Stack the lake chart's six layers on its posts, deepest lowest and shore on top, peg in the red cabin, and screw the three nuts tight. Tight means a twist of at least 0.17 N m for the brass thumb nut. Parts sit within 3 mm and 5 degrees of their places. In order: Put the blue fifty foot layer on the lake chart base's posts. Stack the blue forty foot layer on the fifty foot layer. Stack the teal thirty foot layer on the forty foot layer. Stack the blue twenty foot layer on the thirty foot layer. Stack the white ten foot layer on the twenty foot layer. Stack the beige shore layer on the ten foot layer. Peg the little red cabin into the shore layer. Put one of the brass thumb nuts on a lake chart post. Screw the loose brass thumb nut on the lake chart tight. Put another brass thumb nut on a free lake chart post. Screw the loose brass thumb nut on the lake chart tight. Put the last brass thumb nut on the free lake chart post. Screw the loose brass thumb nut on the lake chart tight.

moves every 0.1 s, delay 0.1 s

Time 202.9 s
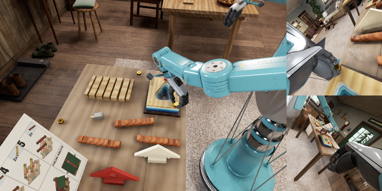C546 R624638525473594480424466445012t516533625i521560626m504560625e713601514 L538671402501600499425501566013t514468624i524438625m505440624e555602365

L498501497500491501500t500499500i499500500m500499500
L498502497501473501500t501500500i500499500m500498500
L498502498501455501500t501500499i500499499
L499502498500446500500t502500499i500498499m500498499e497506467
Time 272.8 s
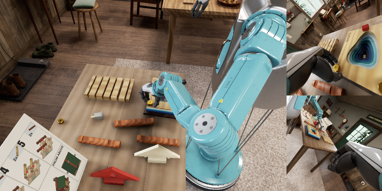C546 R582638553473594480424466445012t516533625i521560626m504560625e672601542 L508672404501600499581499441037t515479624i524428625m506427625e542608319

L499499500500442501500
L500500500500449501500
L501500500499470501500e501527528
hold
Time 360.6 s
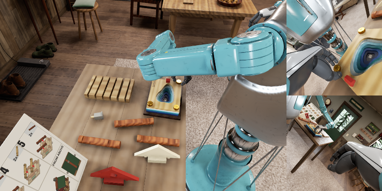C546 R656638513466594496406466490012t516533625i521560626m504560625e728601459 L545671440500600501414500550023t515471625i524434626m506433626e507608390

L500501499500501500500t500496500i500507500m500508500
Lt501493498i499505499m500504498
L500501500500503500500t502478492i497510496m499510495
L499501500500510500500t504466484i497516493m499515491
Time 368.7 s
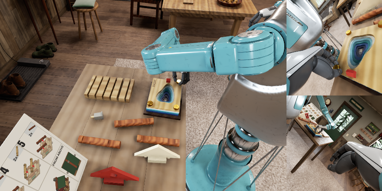C546 R656638513466594496406466490012t516533625i521560626m504560625e728601459 L545671440499600501427499568020t521470624i522436625m506434626e509608393

L500500500500482499500t496509500i501489499m500492499
Lt496505501i501494500m500496500
Li501499500
Lt498500500m500502500
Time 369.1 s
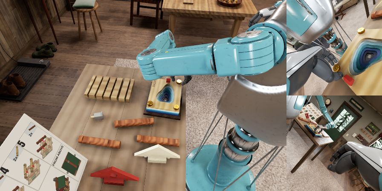C546 R656638513466594496406466490012t516533625i521560626m504560625e728601459 L545671440500600500414499550038t517479624i523426625m506426625e507607390

Lt499496500
Lt499491500i500506500m500507500
L501501499t499488500i500511500m500511500
Lt500489500i500511500m500511500
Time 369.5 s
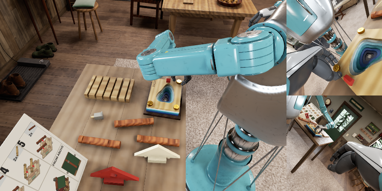C546 R656638513466594496406466490012t516533625i521560626m504560625e728601459 L545671440500600500414500551024t515472625i523432625m506433625e507608390

L500501500500501500500t500495500i500512500m500511500
L500500500t501493497i500500499m500502498
L500500500500502500500t502478491i499506497m500508495
L499501500500510500500t504464483i498511494m499514491
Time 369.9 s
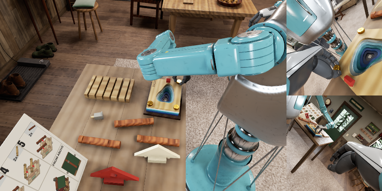C546 R656638513466594496406466490012t516533625i521560626m504560625e728601459 L545672440500600501415500552017t515469624i524438625m506436625e507608390

L500500500500518500500t503471488i498510496m500513494
L501499500500522500500i498510496m500514494
L501499499500522500500t503470486i498512496m500516493
L500499499499514500500t501467484i497515495m500517492
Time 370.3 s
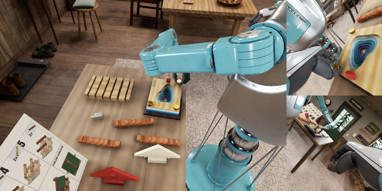C546 R656638513466594496406466490012t516533625i521560626m504560625e728601459 L545672440500600501433500574014t519467623i524438624m506437624e511607396

hold
Lt498468484i497515494m500516492
hold
L499499499500502501500
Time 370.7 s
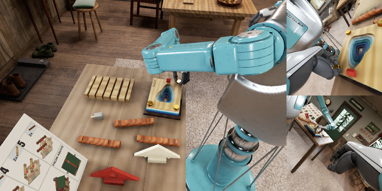C546 R656638513466594496406466490012t516533625i521560626m504560625e728601459 L545672440500600500436500577014t519467623i523438624m506437624e511607397

L500499499500511501500t498470486i499512495m499515493
L500499499500518501500t497473488i499510496m499514494
L500498499500513500500t496476490i499508497m499512495
L500499499500505500500t496473488i499510497m500514494
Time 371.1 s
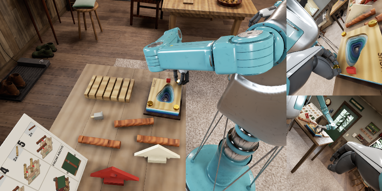C546 R656638513466594496406466490012t516533625i521560626m504560625e728601459 L545672440500600500451500587013t519466623i523439624m505437624e513606400

Lt497469485i499512496m500515493
Lt497468484i498513495m500516492
L500499500500502500500i498512495
L501498500500510500500t496468484
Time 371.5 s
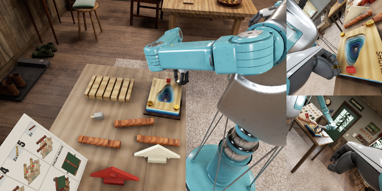C546 R656638513466594496406466490012t516533625i521560626m504560625e728601459 L545672440500600500452500588012t518465623i523440624m505437624e513606400

L502498500500517500500
L502498501500513500500
L501498501t495470485i498509497m501518491
hold
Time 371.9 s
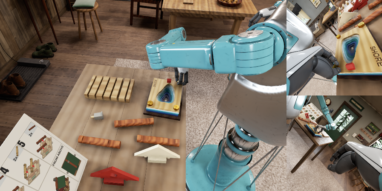C546 R656638513466594496406466490012t516533625i521560626m504560625e728601459 L545672440500600500467500594010t519463623i524441623m504436625e515606403

hold
L501498500500494500500t496485494i499505498m501510496
L502498500500487500500t500501500i500501500m500501500e495498495
L502498500500484500500i500499500m500499500
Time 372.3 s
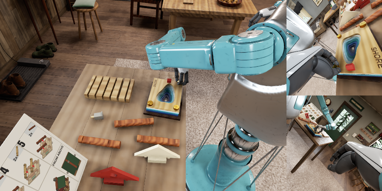C546 R656638513466594496406466490012t516533625i521560626m504560625e728601459 L545671440500600500455500589013t519465623i524441624m504434625e514606402

L502498501501483500500t500501500i500498500m500499500
L502499501501478500500t500501499i500498499m500499499
L502499501500472500500t500502499i500498499m500499499
L501500500500469500500t499511500i500492500m501492499
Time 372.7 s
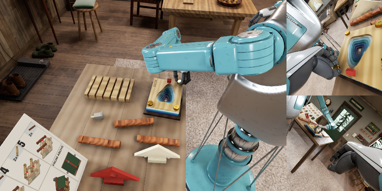C546 R656638513466594496406466490012t516533625i521560626m504560625e728601459 L546671440499600500431499572018t519467623i524437624m504432625e511607396

L500500500500470500500t497513501i500489501m502492500
L500500500500481499500t497511502i499488502m502495501
Lt498504501i499495501m502500501
Li499501501m501503501
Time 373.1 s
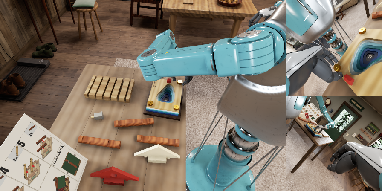C546 R656638513466594496406466490012t516533625i521560626m504560625e728601459 L546671440500600500413500550039t516479624i524425625m506426625e508608390

Lt499499500i500503500
L499501499t499497500i500502500m500502500
L499502499t499491500i500506500m500507500
L499502499500501501500t500489500i500511500m500512500
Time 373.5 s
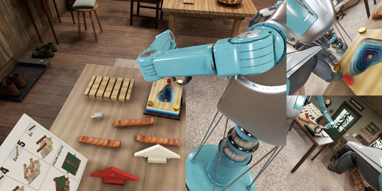C546 R656638513466594496406466490012t516533625i521560626m504560625e728601459 L546671440500600500413500550032t515476624i524428625m506429626e508608390

Lt500489500i500512500m500513500
L500501500500501500500t500491500i500512500m500500499
Lt501492498i499504499m500506497
L498501500500502500500t502478491i498510496m499514493
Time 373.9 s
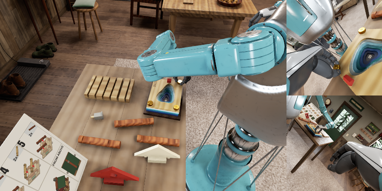C546 R656638513466594496406466490012t516533625i521560626m504560625e728601459 L546672440500600500414500551012t515465624i524440625m506435625e508609390

L499500500500510500500t503475489i498511495m499517494
L499500500500519501500t503473487i498513494m499519492e506495516
L499500500500523501500t504470486i497515494m500521491
L499500500500521501500t502473488i497512495m501518492
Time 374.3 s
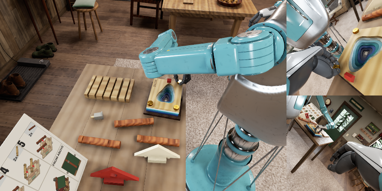C546 R656638513466594496406466490012t516533625i521560626m504560625e728601459 L546672440500600500431500572011t518464624i524440625m504437626e510607395

L499500499500513501500t501470485i497515494m501520491
Lt500467482i497518492m501520490
L497500499499502501500t499467483
Lt498468483
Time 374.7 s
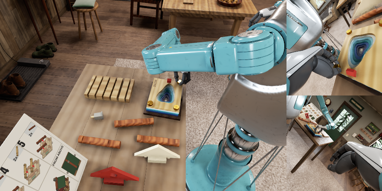C546 R656638513466594496406466490012t516533625i521560626m504560625e728601459 L546672440501600500437500578012t520464624i525438625m504437626e512607398

Li496518493
L498500498500502501500t496469484m501519491
L497500498500510501500
L497500497500517502500
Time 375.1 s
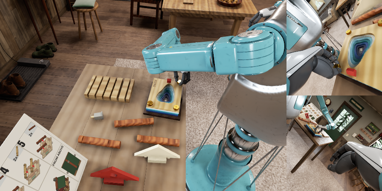C546 R656638513466594496406466490012t516533625i521560626m504560625e728601459 L546672440501600500441500581013t520465624i525438625m505437626e512607398

L497500498500513502500
L497500498t495469485
hold
hold
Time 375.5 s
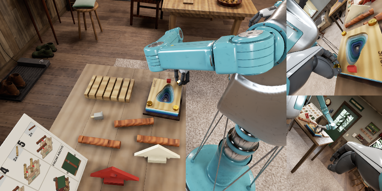C546 R656638513466594496406466490012t516533625i521560626m504560625e728601459 L546671440500600501450500587013t520465624i525437625m505437626e513606400

L500500500500500500500t494469485i496518493m500518491
hold
hold
Lt493469485
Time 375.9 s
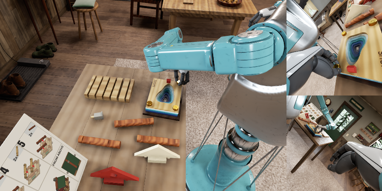C546 R656638513466594496406466490012t516533625i521560626m504560625e728601459 L546671440501600500450500587013t519465624i524437625m504437626e513607400

hold
L500500500500498501500t496484494i498509497m501510496
L499500499500492501500t501500500i500501500m500501500
L499500499500487501500t501501500i500499500m500499500
L499500500500485501500t501501500i500498500m500498500
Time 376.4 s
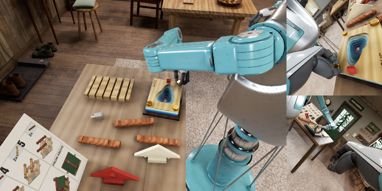C546 R656638513466594496406466490012t516533625i521560626m504560625e728601459 L545671440500600500441500581016t519468624i525437626m504436626e512607398

L499494500500487501500t500501500i500497500m500498500
L500485500500491500500t500502500i500497500m500497500
L500473500500494500500t498510500i500492500m501492500
L500462500t497511500i499492500m502492499
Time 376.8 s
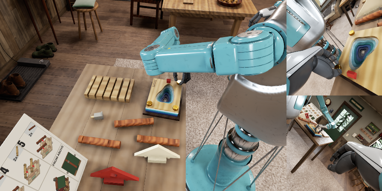C546 R656638513466594496406466490012t516533625i521560626m504560625e728601459 L545667439499600500430499571020t519469624i525434626m504434626e509605395

L500457500i499494500m502494499e491480500
L501456501e492479502
L501461500t499501500m501500500e494482502
L500469500
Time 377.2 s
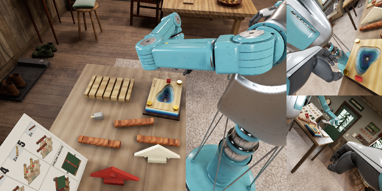C546 R656638513466594496406466490012t516533625i521560626m504560625e728601459 L545649440499600500429499570037t516479624i524427626m506427625e505597395

L500480500t499500500
L500492500
hold
hold
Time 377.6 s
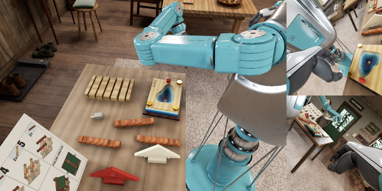C546 R656638513466594496406466490012t516533625i521560626m504560625e728601459 L545642439499600500429499570037t515479624i524427626m507427626e505595395

hold
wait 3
L499498500500494500500t500498500i500502500m500501500
L498496501500487500500t500493499i500504499m500504499
L496500501500480500500t500498500i500502500m500502500
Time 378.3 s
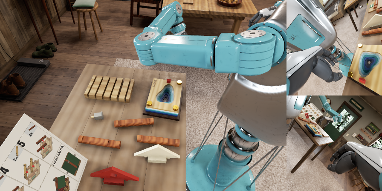C546 R656638513466594496406466490012t516533625i521560626m504560625e728601459 L545641440499600500425499566035t515478624i524428626m507428625e504595394

L494506501500475499500t500493499i500504499m500504499
L494509500501472499500t500502500i500499500m500499500
L494510500501471500500m500499500
L494510501500471500500e491503474
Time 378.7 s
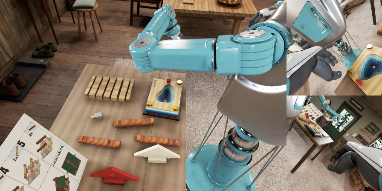C546 R656638513466594496406466490012t516533625i521560626m504560625e728601459 L543643440499600500406499533028t515474624i524430625m507430625e500597384

L494510501500471500500e492501475
L494510501500472500500
L494510501501472499500
L495510501501471499500
